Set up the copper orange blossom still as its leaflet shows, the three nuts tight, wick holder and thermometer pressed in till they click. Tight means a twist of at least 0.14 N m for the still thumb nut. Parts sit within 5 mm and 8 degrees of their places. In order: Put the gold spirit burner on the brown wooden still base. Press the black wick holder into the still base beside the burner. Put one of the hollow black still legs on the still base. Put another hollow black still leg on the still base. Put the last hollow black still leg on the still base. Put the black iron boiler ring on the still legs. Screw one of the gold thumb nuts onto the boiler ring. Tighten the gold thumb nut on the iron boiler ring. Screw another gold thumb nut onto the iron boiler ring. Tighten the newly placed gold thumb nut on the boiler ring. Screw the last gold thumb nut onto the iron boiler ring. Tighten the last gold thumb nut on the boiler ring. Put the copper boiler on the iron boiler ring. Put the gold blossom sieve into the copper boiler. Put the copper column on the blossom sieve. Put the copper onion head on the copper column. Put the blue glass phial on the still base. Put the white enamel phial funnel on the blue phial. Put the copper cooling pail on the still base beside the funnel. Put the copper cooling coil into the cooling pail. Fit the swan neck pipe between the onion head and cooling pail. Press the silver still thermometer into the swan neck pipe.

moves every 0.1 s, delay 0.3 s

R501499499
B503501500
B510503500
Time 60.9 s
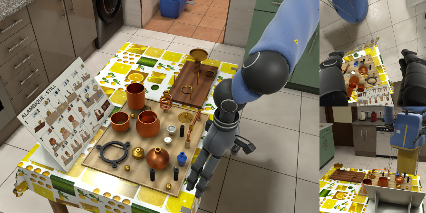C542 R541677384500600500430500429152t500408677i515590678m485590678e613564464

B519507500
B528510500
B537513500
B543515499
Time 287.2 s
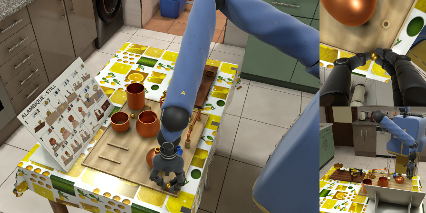C542 R509753421500600500600500491010t500483676i515515678m485517678e544600500

R502462499500499500500
R500459500t500509497i500493498m500491497e516473503
R500459501t500510496i500492497e517473503
R500461501t500511496m500490497e517476504
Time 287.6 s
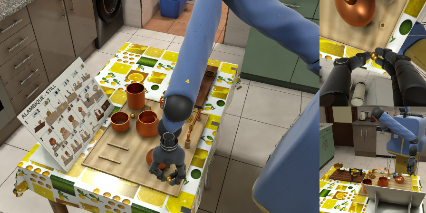C542 R510740421500600500600500492010t500483676i515515678m485517678e548593502

R501465504t500512495i500491496e517480507
R504471510i500492497e517483511
R507477519500501500500m500489496e519486517
R509483529t500508497i500495498m500492497
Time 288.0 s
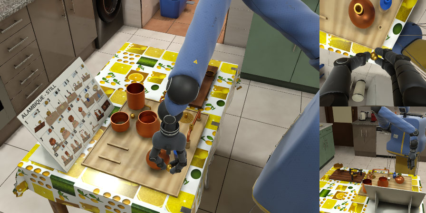C542 R509722422500600500600500492009t500484676i515514678m485516678e556581503

R511489539500502499500
R514495546500502499500
R514499549500502500500e529498536
R513500549501502500500e529498533
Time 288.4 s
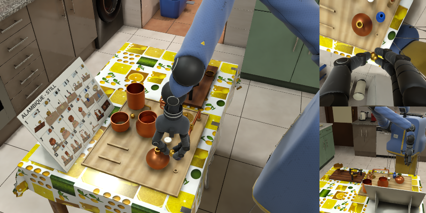C542 R512714430499600500600500491009t500484676i515514678m485516678e565574511

R513499549501502500500t500509497i500494498m500491497e530499533
R513499550501502499500t500508497i500495498m500492497e531500533
R513499551500502499500t500509497i500494498m500491497e532501532
R513499551500502500500t500508497i500495498m500492497e534501531
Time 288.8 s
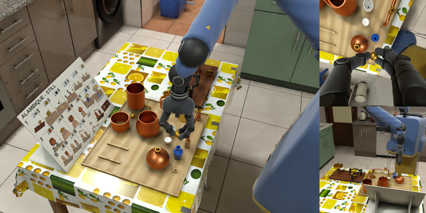C542 R518713452500600499599500488009t500484676i515514678m485516678e578573527

R514499550501502500500t500509497i500494498m500491497e534502528
R515499549501502500500t500508497i500495498m500492497e534503526
R514498549501502500500t500509497m500491497e534502524
R513497550501502500500t500508497m500492497e534502522
